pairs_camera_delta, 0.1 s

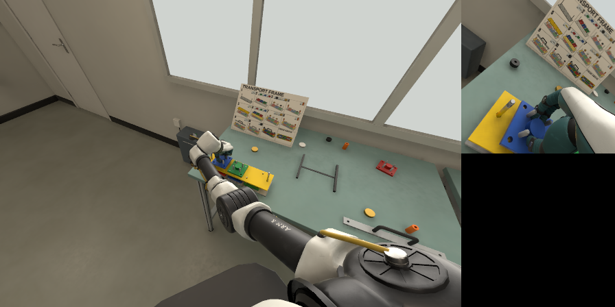R -45 24 883, 0 70 71, 48 -62 62, 23, tips 14 28 124, 24 66 125, 6 66 125, -10 43 56, -22 41 51. Base. Head -22 45. Camera 1558, 0 -70 -71

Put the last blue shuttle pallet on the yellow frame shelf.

position x=+0 y=+5 z=+6 rotation rx=+0.1 ry=+0.0 rz=+0.1 grip=-15 thumb thumb_x=+2 thumb_y=+18 thumb_z=-5 index index_x=-1 index_y=-10 index_z=-3 middle middle_x=-1 middle_y=-9 middle_z=-3 ring ring_x=+0 ring_y=+0 ring_z=+0 little little_x=+1 little_y=-1 little_z=+1 | base forward=+0 left=+0 turn_left=+0.0
